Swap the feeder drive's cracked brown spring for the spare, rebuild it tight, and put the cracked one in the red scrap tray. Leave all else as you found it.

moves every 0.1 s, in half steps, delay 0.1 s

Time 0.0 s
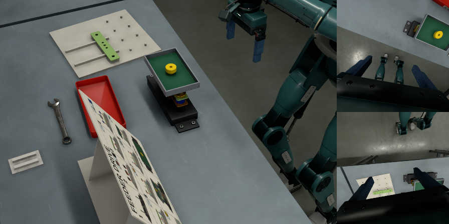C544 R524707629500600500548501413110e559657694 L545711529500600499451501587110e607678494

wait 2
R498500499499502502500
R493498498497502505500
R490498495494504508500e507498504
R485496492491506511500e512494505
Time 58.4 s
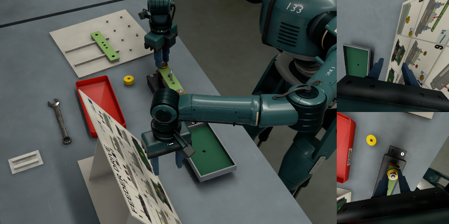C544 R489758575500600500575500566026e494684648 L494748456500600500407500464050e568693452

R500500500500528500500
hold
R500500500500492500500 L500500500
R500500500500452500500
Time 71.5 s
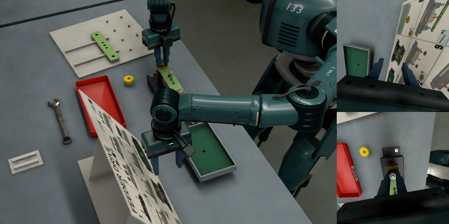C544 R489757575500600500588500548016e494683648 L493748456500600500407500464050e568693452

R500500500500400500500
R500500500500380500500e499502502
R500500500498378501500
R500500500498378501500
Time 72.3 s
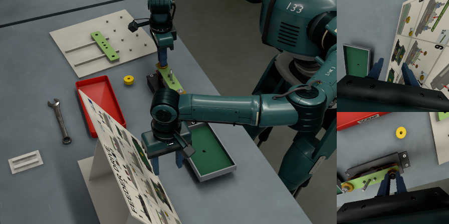C544 R489757575500600500452500588016e493686648 L494748456500600500407501464050e568693452

R499500498498378499500
R499500498498376501500
R499500498498376501500e500502500
R499500498498376499500
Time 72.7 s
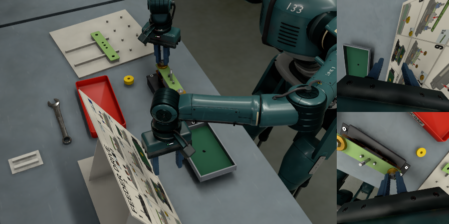C544 R489757575500600500402500517016e493686648 L494748456500600500407500464050e568693452

R499500498498378499500
R499500498498378499500
R499500498498378499500e500500500
R499500498498376499500
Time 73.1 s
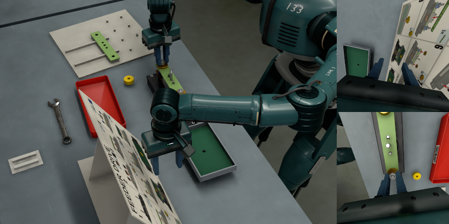C544 R489757575500600500424500435016e493687649 L494748456500600500407500464050e568693452

R499500498498376501500
R500500500498378501500
R500500500498378499500e501504502
R500500500498378499500
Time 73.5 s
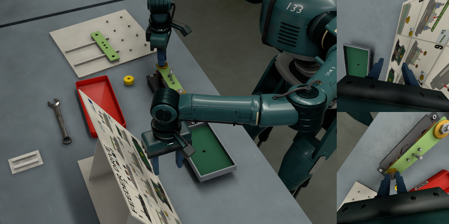C544 R489757575500600500504500400016e493688649 L493748456500600500407500464050e568693452

R500500500498380501500
R500500500498394501500e500502500
R500500500500414500500
R500500500500446500500
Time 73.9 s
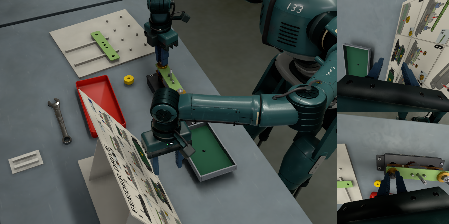C544 R489757575500600500575500434016e493689649 L493748456500600500407500464050e568693452

R500500500500474500514
R500500500500492500510
hold
hold
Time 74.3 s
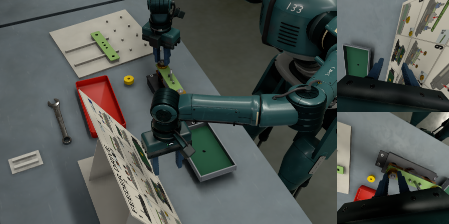C544 R489757575500600500586500448026e493689649 L494748456500600500407500464050e568693452

R500500500500508500500
R500500500500548500500
R500500500500592500500
R500500500500616500500e501492498
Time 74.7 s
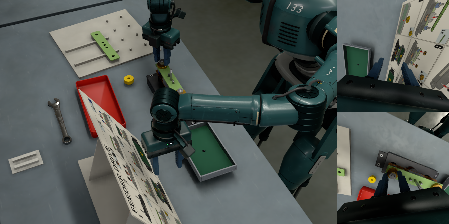C544 R489757575500600500572500430026e493689649 L494748456500600500407500464050e568693452

R500500500500620500500
R500500500500620500500
R501500502502620499500
R500500500502620499500e500492500
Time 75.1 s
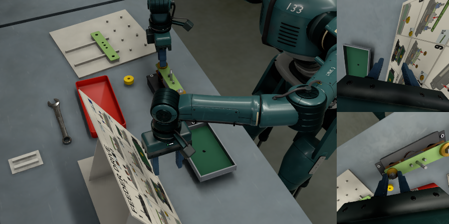C544 R489757575500600500493500400026e493688649 L494748456500600500407500464050e568693452

R499500498500620500500
R500500500500620500500
R500500500502620499500e501494502
R500500500502620499500
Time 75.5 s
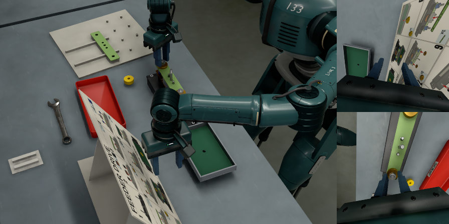C544 R489757575500600500419500441026e493687649 L494748456500600500407500464050e568693452

R499500498501620502500
R500500500501620502500e501492498
R500500500500620500500
R500500500500620500500
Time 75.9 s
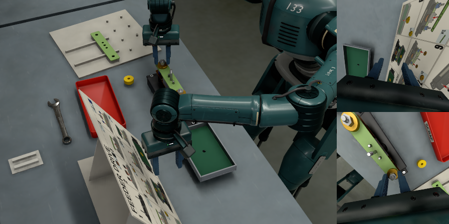C544 R489757575500600500403500524026e494686648 L494748456500600500407501464050e568693452

R500500500502622499500
R500500500502620499500e500492500
R500500500502620499500
R500500500502620499500
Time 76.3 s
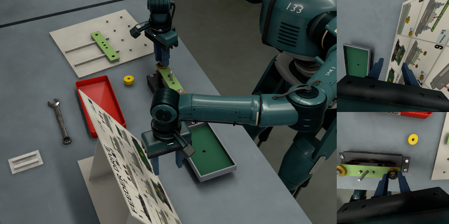C544 R488757575500600500456500590026e494685648 L493748456500600500407500464050e568693452

R500500500500620500500e502492499
R500500500501620502500
R502500499502620499500
R500500500502620499500e501492496
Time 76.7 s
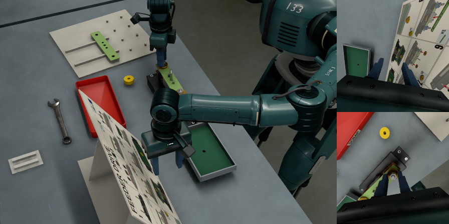C544 R489757575500600500541500591026e494684648 L494748456500600500407501464050e568693452

R500500500502612499474
R500500500500572500500
R500500500500528500500
hold
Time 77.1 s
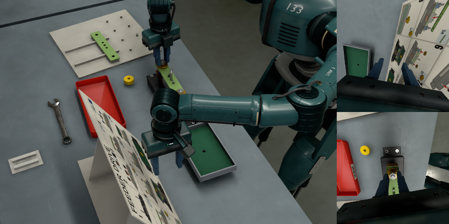C544 R489757575500600500587500549017e494683648 L494748456500600500407500464050e568693452

R500500500500492500500
R500500500500452500500
R498500501500410500500
R498500501498388501500e500502500
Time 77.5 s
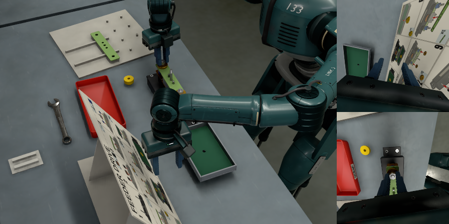C544 R489757575500600500575500566016e494684648 L493748456500600500407500464050e568693452

R498500501498384501500
R498500501498384501500
R498500501498384501500
R498500499498386501500e500502500
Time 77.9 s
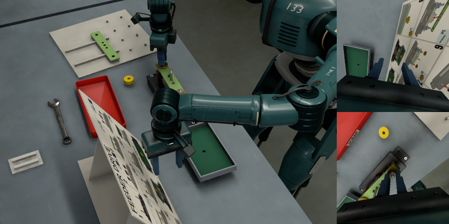C544 R489757575500600500500500600016e494685648 L494748456500600500407500464050e568693452

R498500499498386501500
R498500499498384501500
R498500499498384501500
R499500498498384499500e500500500
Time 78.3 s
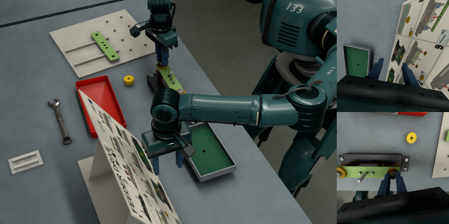C544 R489757575500600501426499567016e493686648 L494748456500600500407500464050e568693452

R499500498498384499500
R499500498498384499500
R499500498498384499500
R499500498498384499500e501502502
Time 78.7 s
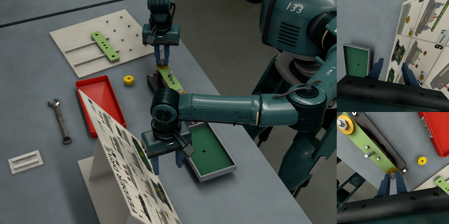C544 R489757575500600501400500490016e493687648 L493748456500600500407500464050e568693452

R499500498498384499500
R499500498498384499500
R499500498498384499500
R499500498498386499500e500500500
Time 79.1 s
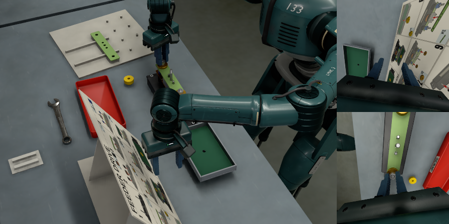C544 R489757575500600500441500419016e493688649 L494748456500600500407500464050e568693452

R500500500498384501500
R500498500498384501500
R500498500498384501500
R500496500498384499500e501502502
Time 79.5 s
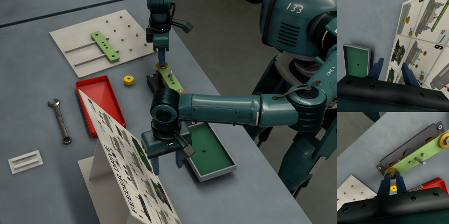C544 R489757575500600500521500402016e493689649 L493748456500600500407500464050e568693452

R500496500499384498500
R500494500500386500500
R500498500498392501500e501502502
R500500500500430500500
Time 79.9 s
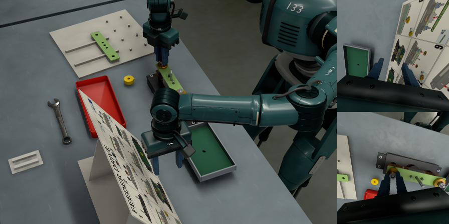C544 R488756575500600500586500450016e493689649 L493748456500600500407500464050e568693452

hold
R502500499500496500500
hold
R501498502
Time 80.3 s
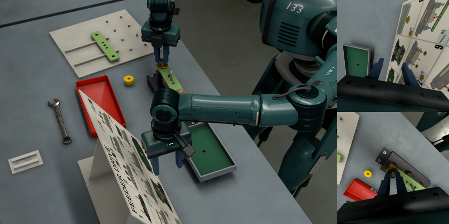C544 R489756575500600500595500469016e493689649 L493748456500600500407501464050e568693452

R500484500500506500500
R506470498500518500500
R524466497500548500500
R545474497502580499500e503478497
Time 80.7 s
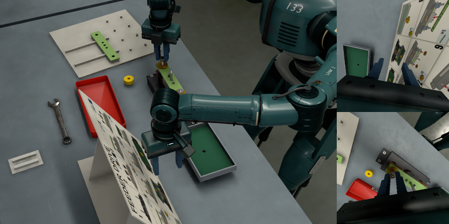C544 R490752575500600500592500460016e494687650 L493748456500600500407501464050e568693452

R557486495502596499500e502478491
R563494494502600499500e498482488
R565498493500602500500e498486486
R565504493500602500500e496486480
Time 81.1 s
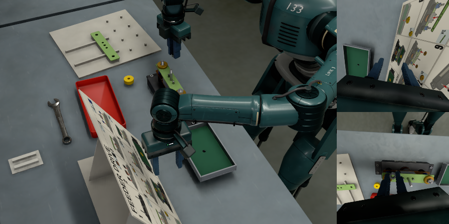C544 R502749574500600500545500411016e494683647 L493748456500600500407500464050e568693452

R561514494500604500500e494490479
R555526496502602499500e490496474
R541542496501602498500e488508474
R526554496500602500500e487520477
